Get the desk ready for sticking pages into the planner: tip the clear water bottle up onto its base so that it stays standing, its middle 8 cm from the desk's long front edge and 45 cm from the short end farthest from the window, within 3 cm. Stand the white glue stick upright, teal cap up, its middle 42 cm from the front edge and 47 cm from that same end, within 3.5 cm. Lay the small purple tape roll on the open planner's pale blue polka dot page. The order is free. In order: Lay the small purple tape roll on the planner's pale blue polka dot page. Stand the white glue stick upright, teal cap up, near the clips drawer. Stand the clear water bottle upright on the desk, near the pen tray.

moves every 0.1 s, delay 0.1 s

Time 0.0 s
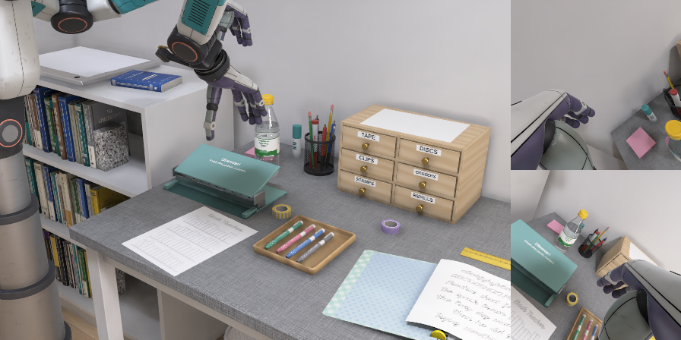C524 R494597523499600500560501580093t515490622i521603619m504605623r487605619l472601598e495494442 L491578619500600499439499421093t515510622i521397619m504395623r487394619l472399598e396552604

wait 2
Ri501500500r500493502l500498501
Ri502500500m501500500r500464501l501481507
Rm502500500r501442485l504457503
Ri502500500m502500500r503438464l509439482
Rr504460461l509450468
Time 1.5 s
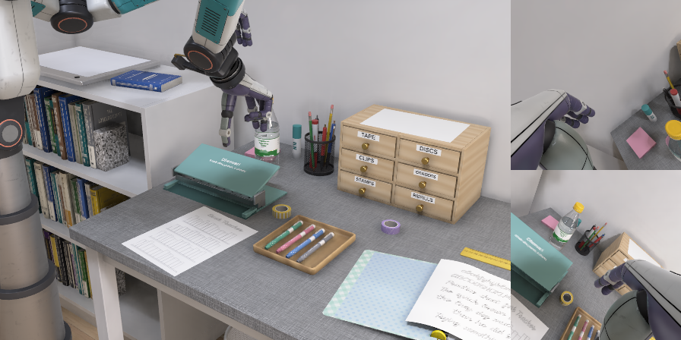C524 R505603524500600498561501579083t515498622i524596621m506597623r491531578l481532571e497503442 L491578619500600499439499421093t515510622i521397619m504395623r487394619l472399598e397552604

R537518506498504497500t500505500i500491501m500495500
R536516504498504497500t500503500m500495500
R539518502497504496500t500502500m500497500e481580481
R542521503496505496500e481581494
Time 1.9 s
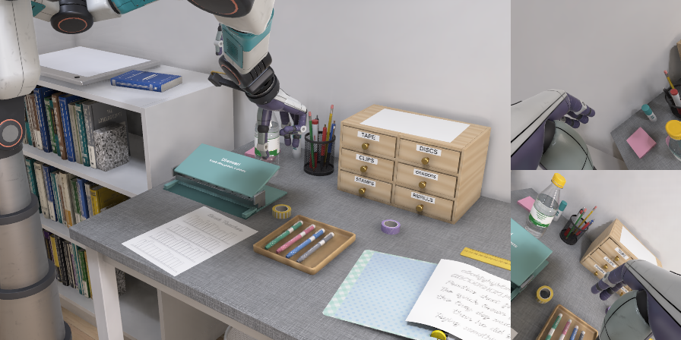C524 R520610526503600495565502576067t515506622i524587623m506589623r491531578l481532571e496519438 L491578619500600499439499421093t515510622i521397619m504395623r487394619l472399598e396552604

R543523508496505496500t500503500e489565512
R544524509496505495500t500503500i500498501m500497500r500500499
R544525508496505495500t500499500i499500500m500499500 L500500500
R544525506496505495500t499500500
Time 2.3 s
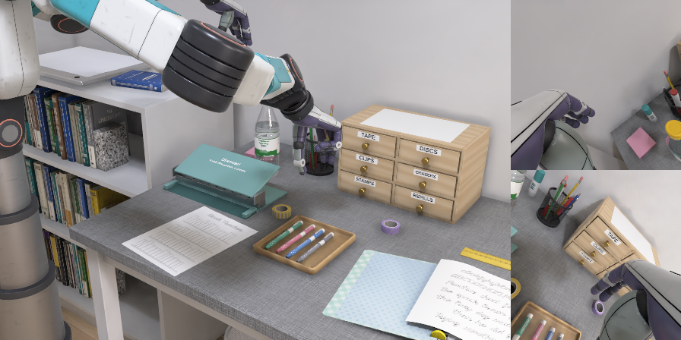C524 R542622528508599488572503570061t515509622i524585623m506585623r491531578l481532571e490553444 L491578619500600499439499421093t515510622i521397619m504395623r487394619l472399598e396552604

R545524506497505494500t499500500i500501500
R546524506497505494500t500501500
R546523505497504495500
R545521505497504496500
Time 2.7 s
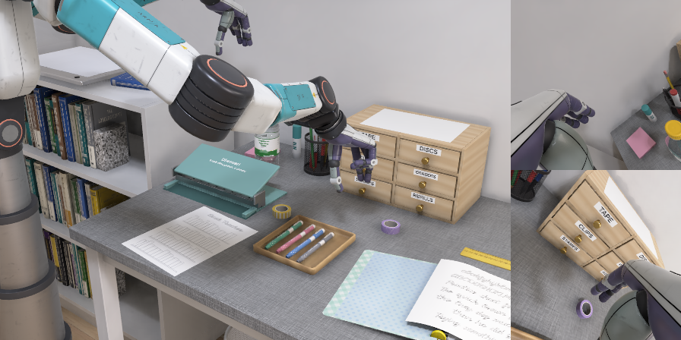C524 R562633531512598482577502564061t515509622i524586623m506586623r491531578l481532571e491565460 L491578619500600499439499421093t515510622i521397619m504395623r487394619l472399598e396552604

R540518505
R534515505
R522508502
R510501500
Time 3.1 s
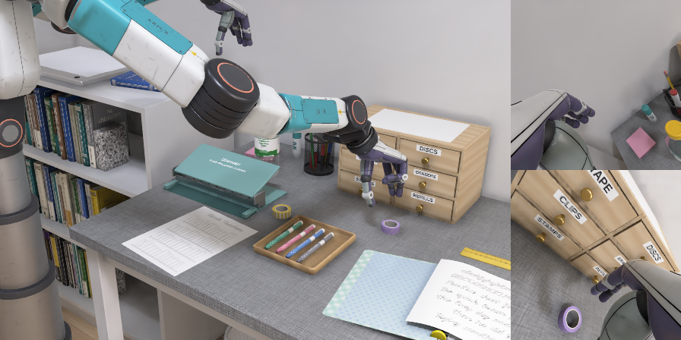C524 R577642533513597480579502562061t515509622i524586623m506586623r491531578l481532571e493568476 L491578619500600499439499421093t515510622i521397619m504395623r487394619l472399598e396552604

R503498499500500498500
hold
hold
R501508499
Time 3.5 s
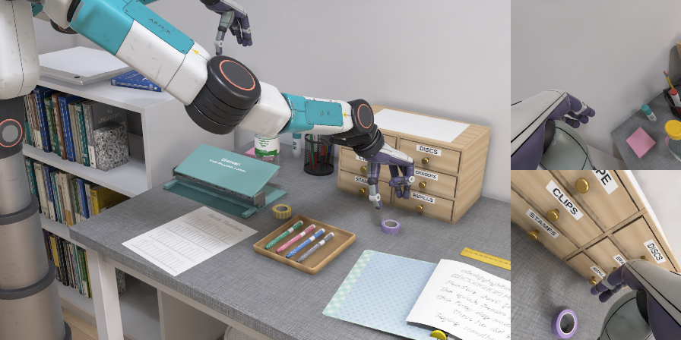C524 R579642533515597479579501562061t515509622i524586623m506586623r491531578l481532571e493568477 L491578619500600499439499421093t515510622i521397619m504395623r487394619l472399598e396552604

R502519499
R502525499
R501526498
R501522498
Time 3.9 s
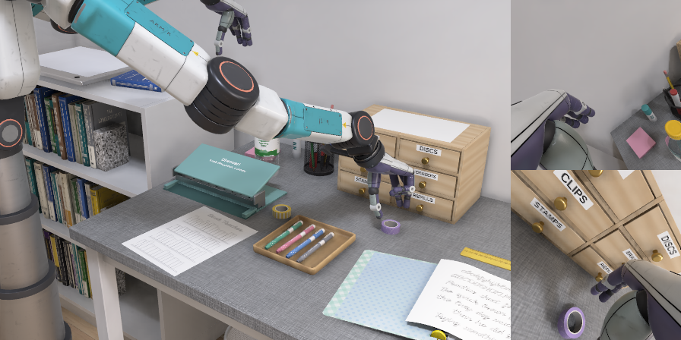C524 R579651532515597479579501562061t515509622i524586623m506586623r491531578l481532571e491570485 L491578619500600499439499421093t515510622i521397619m504395623r487394619l472399598e396552604

R501516498
R501509499
hold
hold
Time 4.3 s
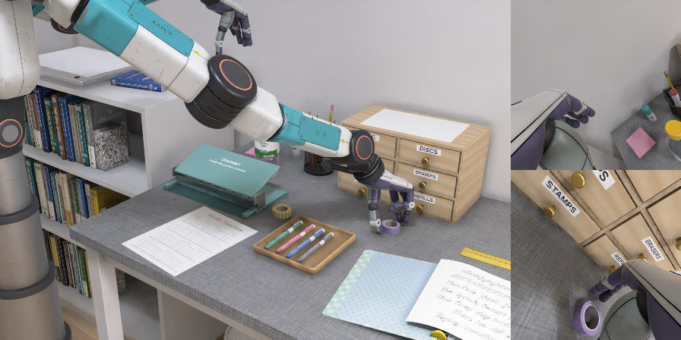C524 R580657532515597479579501562061t515509622i524586623m506586623r491531578l481532571e491570491 L491578619500600499439499421093t515510622i521397619m504395623r487394619l472399598e396552604

hold
Rt500503500i500502500m500497500
Rt500506500i500498500m500494500
Rt500510500i500495500m500491500
Rt500510500i500491500m500489500
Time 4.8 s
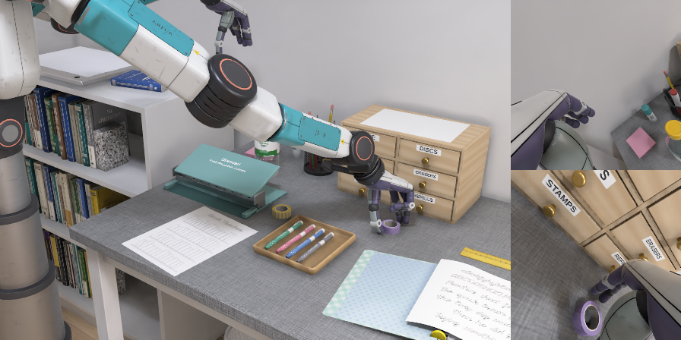C524 R580657532515597479579501562056t515513622i524586623m506582623r491531578l481532571e491570491 L491578619500600499439499421093t515510622i521397619m504395623r487394619l472399598e396552604

Ri500491500m500495500
Rt500505500i500492500m500495500
Rt500503500i500493500m500497500
Rt500496499i500495499m500497499
